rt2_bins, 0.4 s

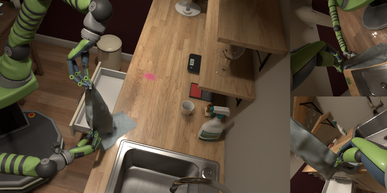R 617 366 1049, -70 66 -26, 69 73 0, 0, tips 15 35 146, 24 46 145, 6 47 145. L 619 375 1386, 64 -8 -76, 41 87 26, 0, tips 14 -32 146, 26 -43 144, 6 -45 144. Camera 1200 160 2098, -48 40 -79, 54 84 10

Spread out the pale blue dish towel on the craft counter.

0 122 129 167 130 129 110 254 129 137 126 126 123 125 128 126 126 140 159 141 115 106 157 255 128 128 128 128 128 128 128 128 128
